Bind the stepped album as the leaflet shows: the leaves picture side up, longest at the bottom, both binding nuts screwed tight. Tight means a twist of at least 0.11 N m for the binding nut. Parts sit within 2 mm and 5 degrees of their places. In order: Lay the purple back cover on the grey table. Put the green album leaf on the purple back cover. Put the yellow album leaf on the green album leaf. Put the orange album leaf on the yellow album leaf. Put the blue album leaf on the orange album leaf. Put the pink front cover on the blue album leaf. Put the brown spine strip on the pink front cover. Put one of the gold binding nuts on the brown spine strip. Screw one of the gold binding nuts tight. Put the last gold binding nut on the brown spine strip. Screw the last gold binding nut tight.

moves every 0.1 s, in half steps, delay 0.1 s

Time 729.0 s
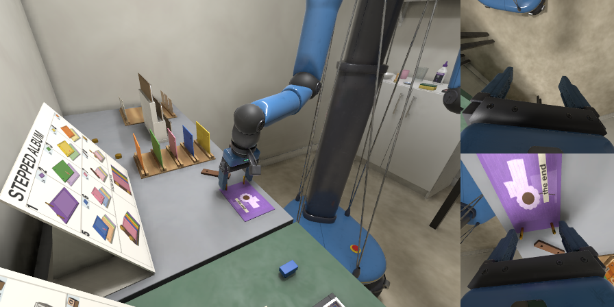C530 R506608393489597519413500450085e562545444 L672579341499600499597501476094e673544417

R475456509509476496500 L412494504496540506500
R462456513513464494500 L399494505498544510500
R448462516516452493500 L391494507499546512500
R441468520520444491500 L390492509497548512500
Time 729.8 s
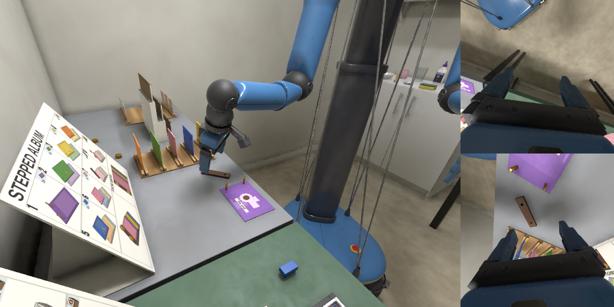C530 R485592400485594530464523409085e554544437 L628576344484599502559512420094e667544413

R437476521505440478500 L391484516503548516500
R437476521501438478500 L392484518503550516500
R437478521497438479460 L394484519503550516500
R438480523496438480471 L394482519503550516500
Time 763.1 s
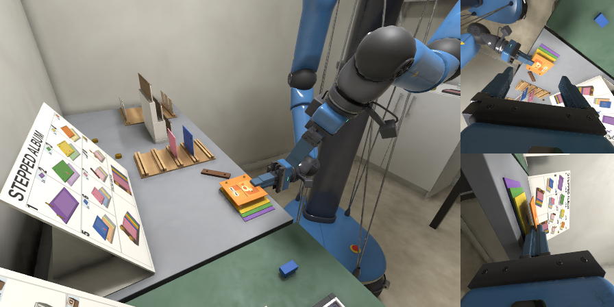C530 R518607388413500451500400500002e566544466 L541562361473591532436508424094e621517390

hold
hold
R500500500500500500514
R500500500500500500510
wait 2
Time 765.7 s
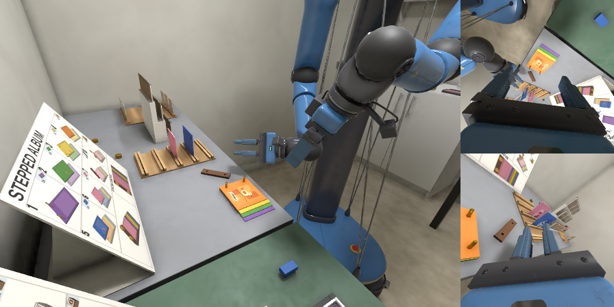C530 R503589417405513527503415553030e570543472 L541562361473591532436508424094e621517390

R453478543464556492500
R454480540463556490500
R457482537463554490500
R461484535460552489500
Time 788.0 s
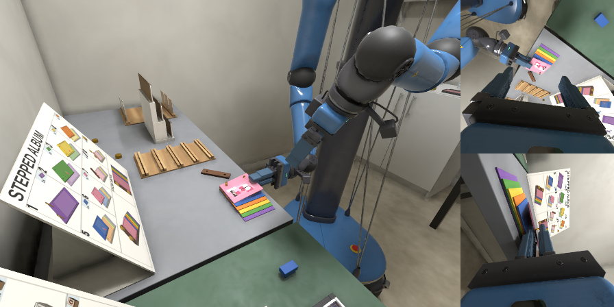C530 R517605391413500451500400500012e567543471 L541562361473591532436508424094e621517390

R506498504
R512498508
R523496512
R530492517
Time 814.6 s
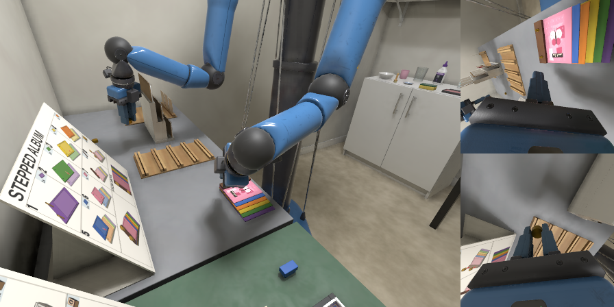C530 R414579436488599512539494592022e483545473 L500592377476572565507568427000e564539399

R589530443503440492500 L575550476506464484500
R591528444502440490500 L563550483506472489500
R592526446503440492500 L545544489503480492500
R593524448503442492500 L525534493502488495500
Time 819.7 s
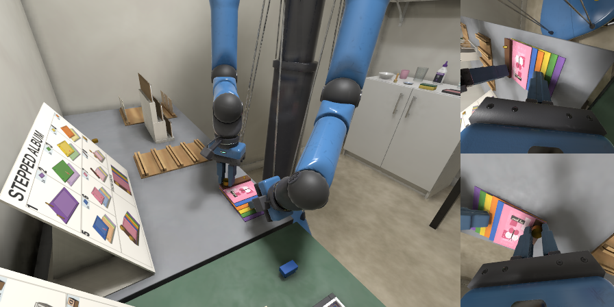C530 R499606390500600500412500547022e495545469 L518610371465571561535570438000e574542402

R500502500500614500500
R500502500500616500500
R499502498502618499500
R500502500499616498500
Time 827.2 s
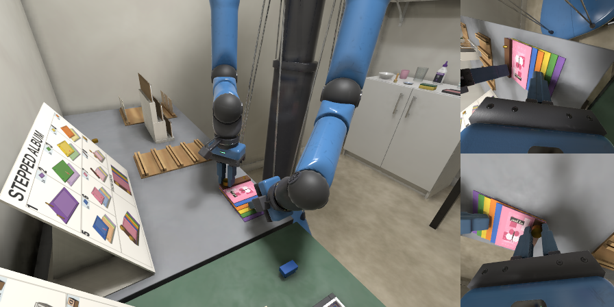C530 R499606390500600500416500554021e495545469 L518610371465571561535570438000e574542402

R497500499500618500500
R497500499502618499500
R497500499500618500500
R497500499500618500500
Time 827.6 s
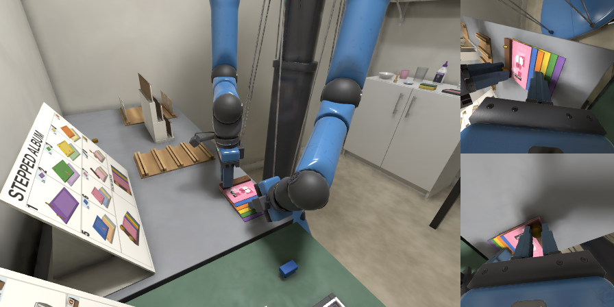C530 R499606389500600500489500599021e495545469 L518610371465571561535570438000e574542402

R497500499500618500500
R497498499500618500500
R498498501500618500500
R498498501500618500500
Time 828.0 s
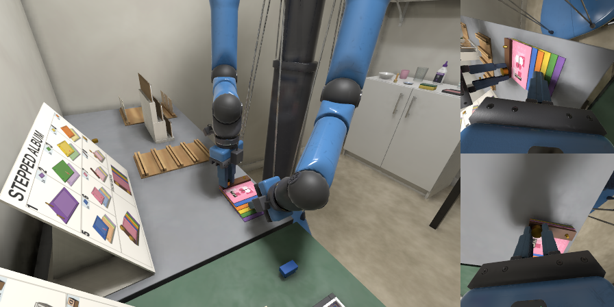C530 R499606389500600500570500571021e495545469 L518610371465571561535570438000e574542402

R498498501502618499500
R498498501502618499500 L503512501
R498498501502618499500
R498498501502618499500
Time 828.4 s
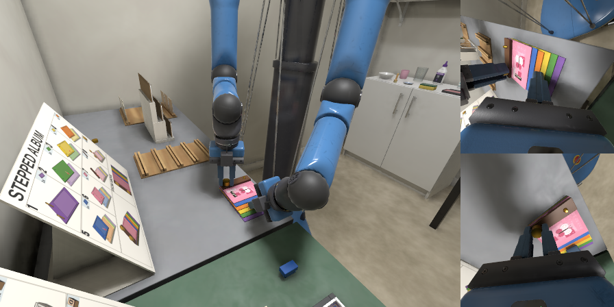C530 R499606389500600499600500490021e495545469 L518610371465571561535570438000e574542402

R498498501500618500500
R500498500500618500500
R500498500500618500500
R500498500500616500500
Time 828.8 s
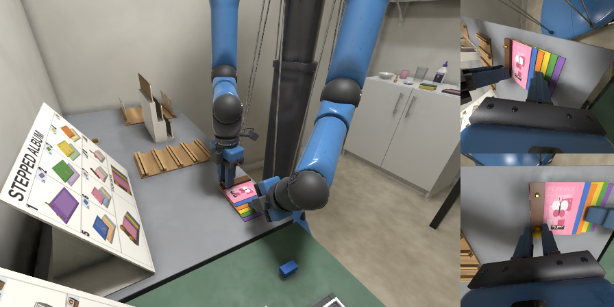C530 R499606389499600500555500416021e495545469 L518610371465571561535570438000e574542402

R500498500500616500500
R500498500500616500500
R500498500500616500500
R499498498500618500500
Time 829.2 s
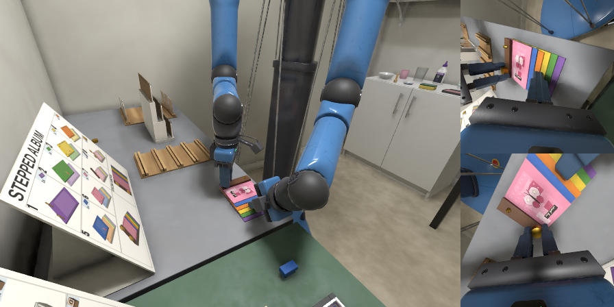C530 R499606390499600500470500405021e495545469 L518610371465571561535570438000e574542402

R499498498500614500500
R499498498500596500500
R499498498500574500515
R499498498500542500507
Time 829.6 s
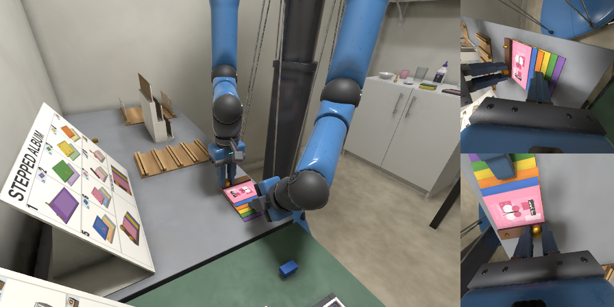C530 R499606390500600501409500458021e495545469 L518610371465571561535570438000e574542402

R499498498500514500500
hold
hold
hold
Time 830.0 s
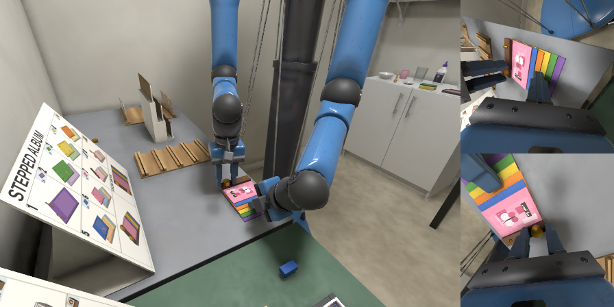C530 R499606390500600500403500476036e495545469 L518610371465571561535570438000e574542402

R499502498500496500500
R499500498500470500500
R499500498500440500500
R501500497500412500500
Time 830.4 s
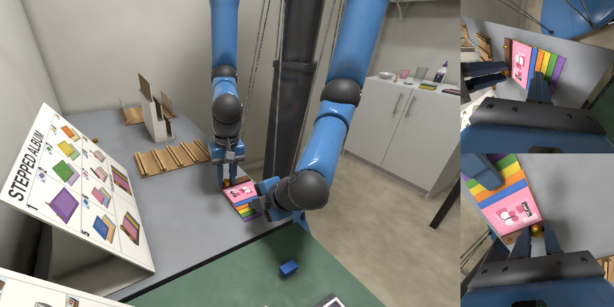C530 R498606390500600500406500466028e495545469 L518610371465571561535570438000e574542402

R501502497500394500500
R499502498500386500500
R500500500500384500500
R499500498500382500500
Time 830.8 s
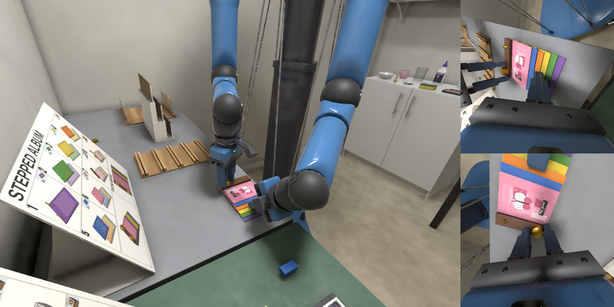C530 R499606389499600500455499411028e495545469 L518610371465571561535570438000e574542402

R499500498502382499500
R501500497502384499500
R501500497500384500500
R499502498500384500500
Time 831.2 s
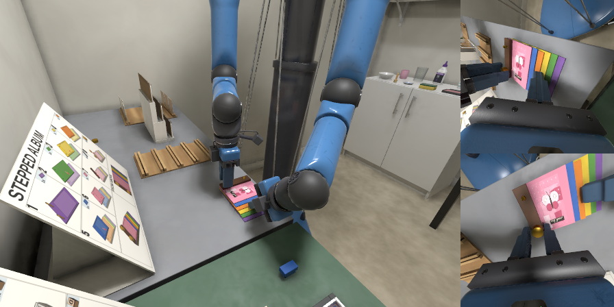C530 R499606389500600500541500409028e495545469 L518610371465571561535570438000e574542402

R500502500500384500500 L503514503
R499500498500384500500
R499500498500384500500
R499500498500382500500
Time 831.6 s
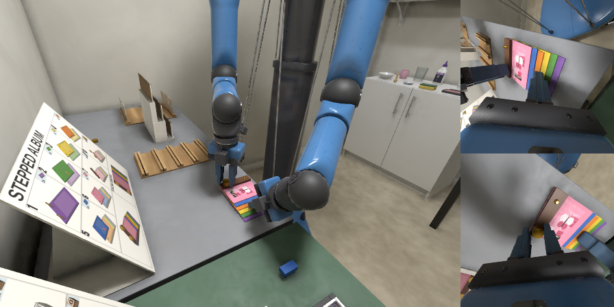C530 R499606390500600499597500474028e495545469 L518610371465571561535570438000e574542402

R501500497500382500500
R501500497500384500500
R499502498501384502500
R499502498501384502500
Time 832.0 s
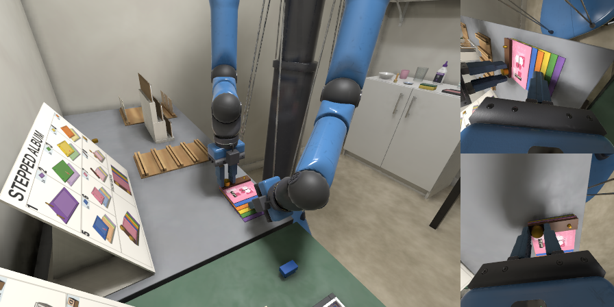C530 R499606389501600500581500559028e495545469 L518610371465571561535570438000e574542402

R499500498500384500500
R499500498500384500500
R500500500500384500500
R502500499500382500500
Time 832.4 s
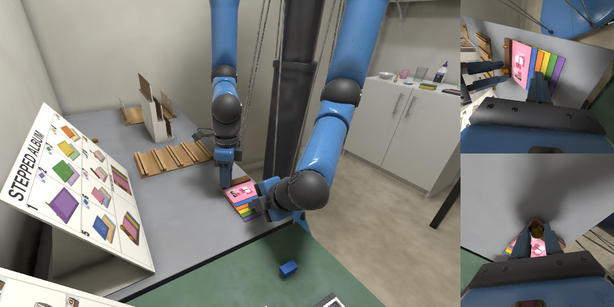C530 R499606390500600500505500600028e495545469 L518610371465571561535570438000e574542402

R501500497500382500500
R499500498500384500500
R499502498500388500500
R499502498500404500500
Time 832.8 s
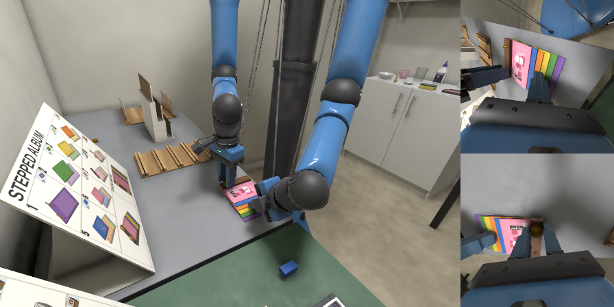C530 R499606390500600500425500566028e495545469 L518610371465571561535570438000e574542402

R499500498500426500480
R499500498500458500500
hold
R499500498500498500500
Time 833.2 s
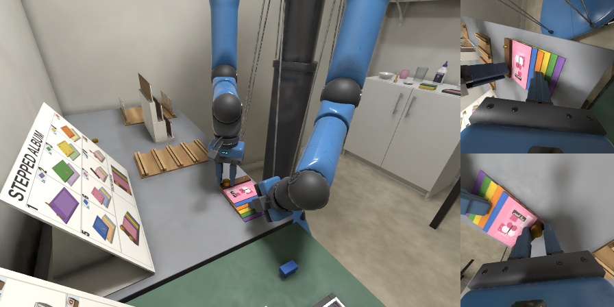C530 R499606390500600500401500517028e495545469 L518610371465571560535570438000e574542402

hold
hold
hold
hold
R499500498501530502500
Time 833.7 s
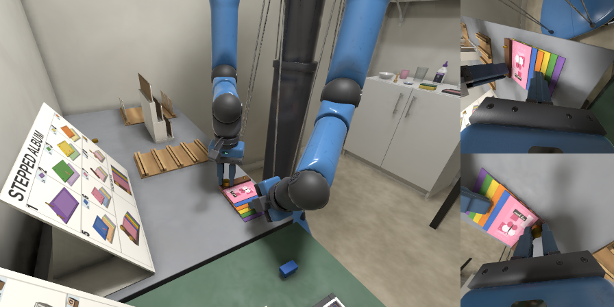C530 R499606390500600500401500515022e495545469 L518610371465571561535570438000e574542402

R499500498503564501500
R497500499502590499500
R497500499500606500500
R497500499501616502500
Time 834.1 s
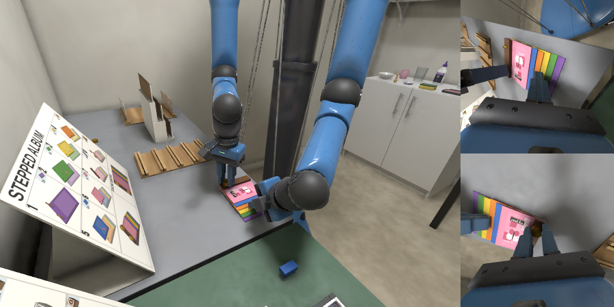C530 R499606389501600500416500555022e495545469 L518610371465571560535570438000e574542402

R497500499501618502500
R497500499500618500500
R497500499500618500500
R496500502503616501500
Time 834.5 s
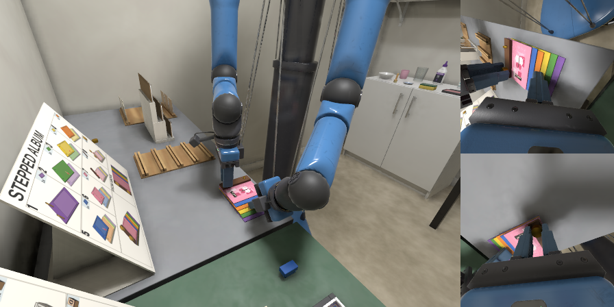C530 R499606389501600500489500599022e495545469 L518610371465571561535570438000e574542402

R496500502503616501500
R496500502502618499500
R496500502502618499500
R496500502503618501500
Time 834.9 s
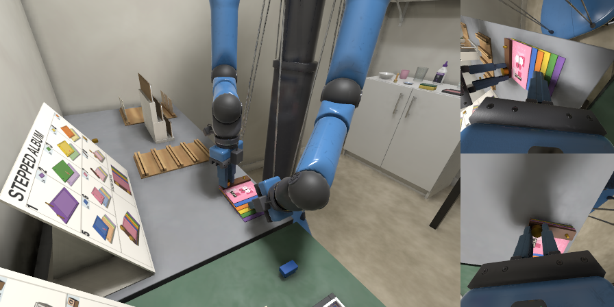C530 R499606389501600499570500571022e495545469 L518610371465571561535570438000e574542402

R499500503503618501500
R499500503502618499500
R499500503502616499500
R499500503502616499500
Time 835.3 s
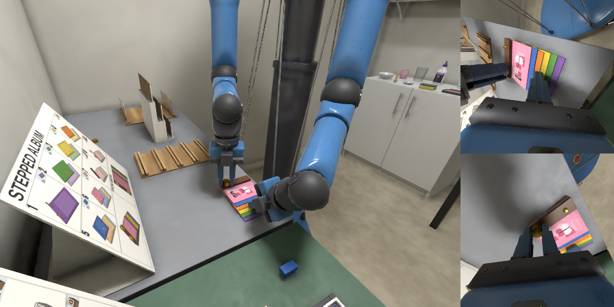C530 R499606389500600499599500490022e495545469 L518610371465571561535570438000e574542402

R499500503502618499500
R499500503501618497500
R501500502499618498500
R501498502500616500500
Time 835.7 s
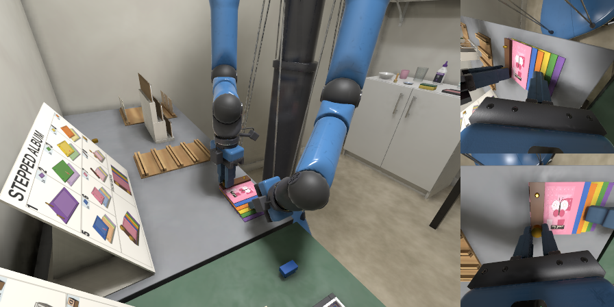C530 R499606389500600499555500416022e495545469 L518610371465571561535570438000e574542402

R501498502500616500500
R500498500500618500500
R500498500500618500500
R500498500500618500500
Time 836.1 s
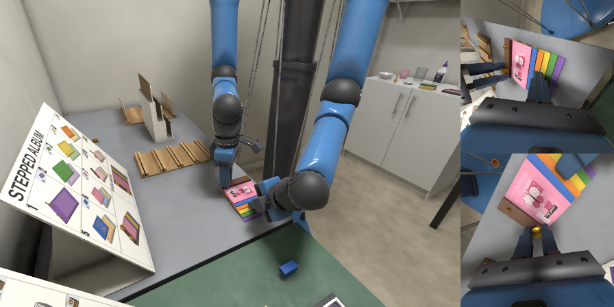C530 R499606389499600500470500405022e495545469 L518610371465571561535570438000e574542402

R499498498500614500500
R499498498500596500500
R499498498500574500514
R499498498500542500506
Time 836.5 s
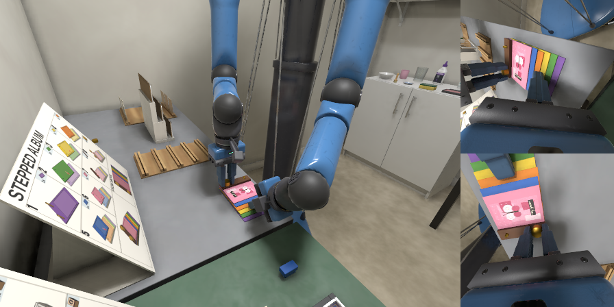C530 R499606390499600500409500458022e495545469 L518610371465571561535570438000e574542402

hold
hold
hold
R499502498500500500500
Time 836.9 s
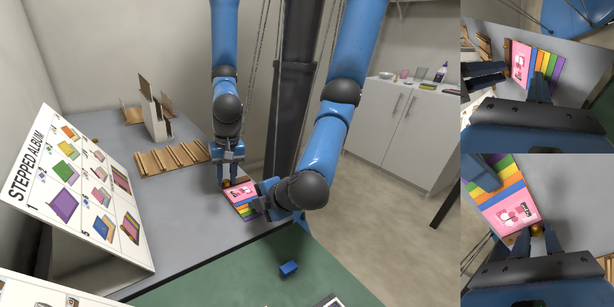C530 R499606390499600500403499476028e495545469 L518610371465571561535570438000e574542402

R499502498500496500500
R499502498500470500500
R501500497500440500500
R502500499500412500500
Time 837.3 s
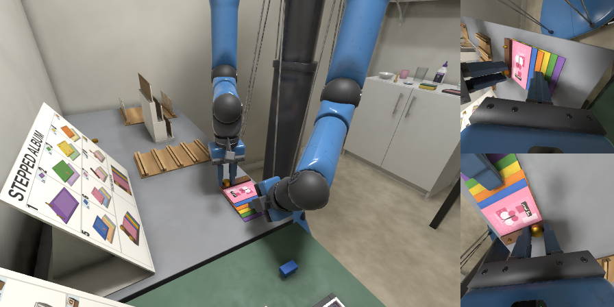C530 R498606390499600500406499466028e495545469 L518610371465571561535570438000e574542402

R500500500500394500500
R499500498502386499500
R499500498502382499500
R499502498500382500500
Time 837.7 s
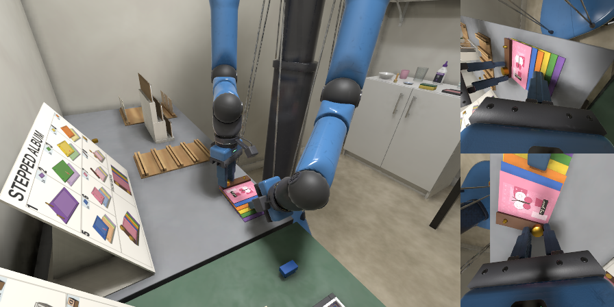C530 R499606390499600500455500411028e495545469 L518610371465571561535570438000e574542402

R499502498500384500500
R501500497500384500500
R501500497500382500500
R499500498500384500500
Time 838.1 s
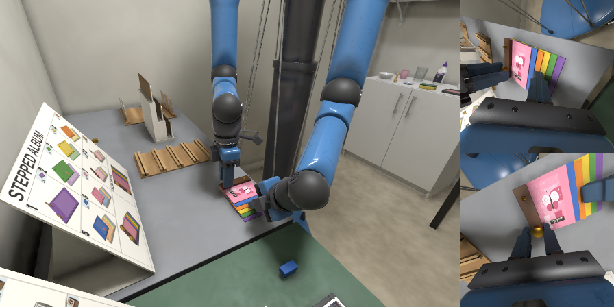C530 R499606390500600499541499409028e495545469 L518610371465571561535570438000e574542402

R499500498502384499500
R499502498502382499500
R499502498500382500500
R499500498500384500500
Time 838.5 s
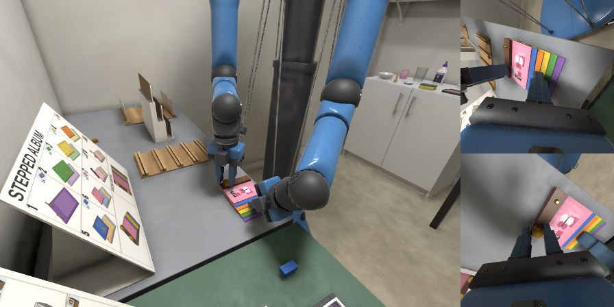C530 R499606390501600500597499475028e495545469 L518610371465571561535570438000e574542402

R501500497500388500500
R501500497500404500500
R499500498500424500481
R499500498500458500500
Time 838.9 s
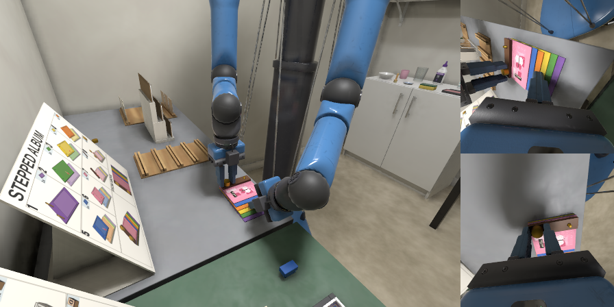C530 R499606389501600500584499554028e495545469 L518610371465571561535570438000e574542402

hold
R499500498500498500500
hold
hold
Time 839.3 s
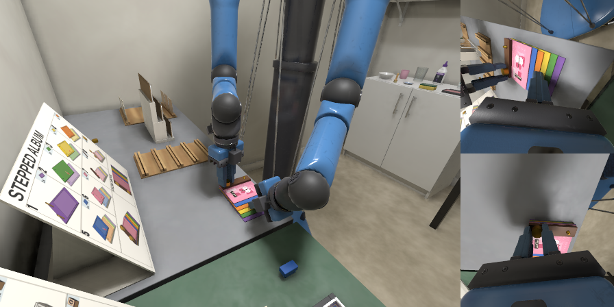C530 R499606389501600500572499569022e495545469 L518610371465571561535570438000e574542402

R499500498500506500500
R499500498500530500500
R499500498500558500500
R499500498501586502500
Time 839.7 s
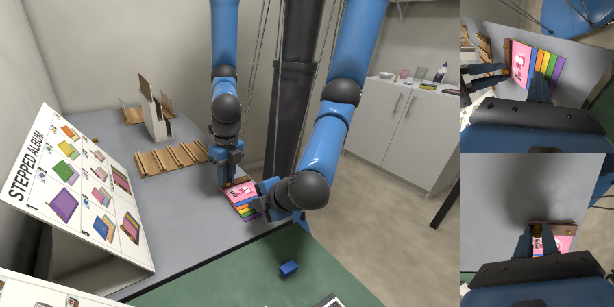C530 R499606389501600500579499562022e495545469 L518610371465571561535570438000e574542402

R499500498501606502500 L502514504
R499500498500614500500
R499500498500616500500
R499500498500616500500
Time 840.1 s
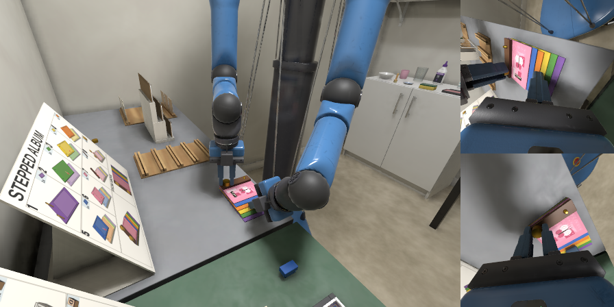C530 R499606390500600500600500492022e495545469 L518610371465571560535570438000e574542402

R497500499500612500500
R497500499500596500500
R497500499500574500500
R497500499501544502500
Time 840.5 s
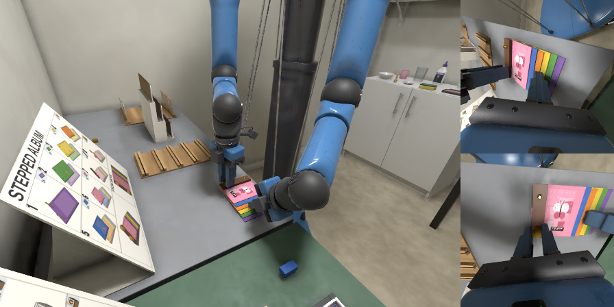C530 R499606389500600499563499422022e495545469 L518610371465571561535570438000e574542402

hold
hold
hold
R498500501502522499500
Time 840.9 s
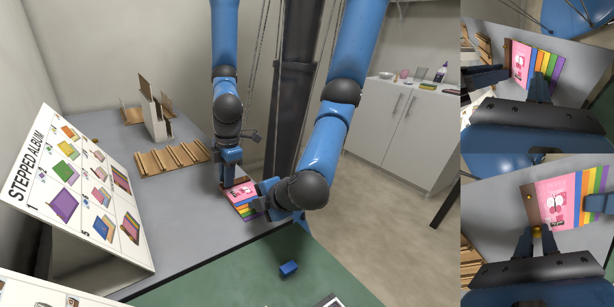C530 R499606389500600499547500412021e495545469 L518610371465571561535570438000e574542402

R498500501502546499500
R498500501500568500500
R498500501500580500500
R498500501500572500500
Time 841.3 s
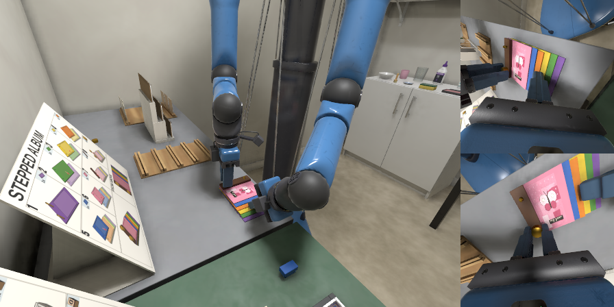C530 R499606389500600499519499402022e495545469 L518610371465571561535570438000e574542402

R500500500502558499500
R500502500502534499500
hold
hold
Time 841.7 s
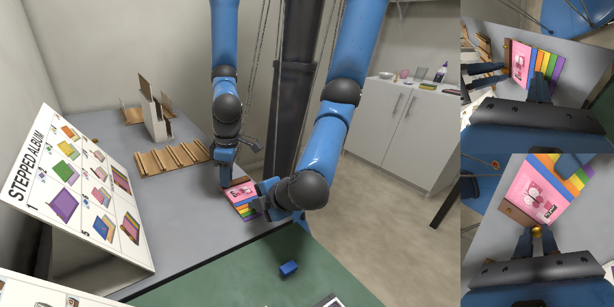C530 R499606389500600500478500403022e495545469 L518610371465571561535570438000e574542402

R500502500500522500500
R500502500500548500500
R500500500500566500500
R499500498500576500500
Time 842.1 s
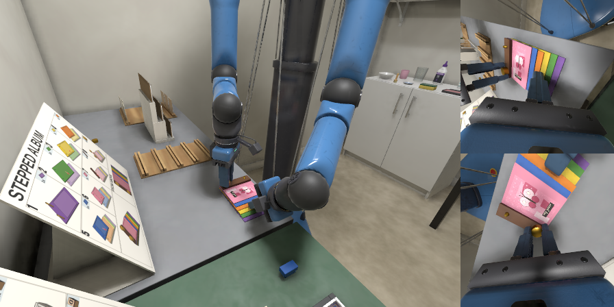C530 R499606389500600499461499408022e495545469 L518610371465571561535570438000e574542402

R499500498502572499500
R499500498502558499500
R499500498500534500500
hold
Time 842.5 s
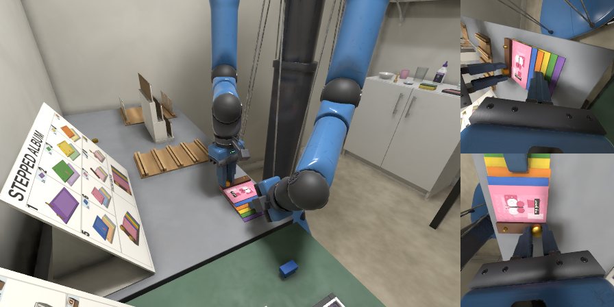C530 R499606390500600500421500438022e495545469 L518610371465572561535570438000e574542402

hold
R499500498500522500500
R499500498500546500500
R499500498500554500500
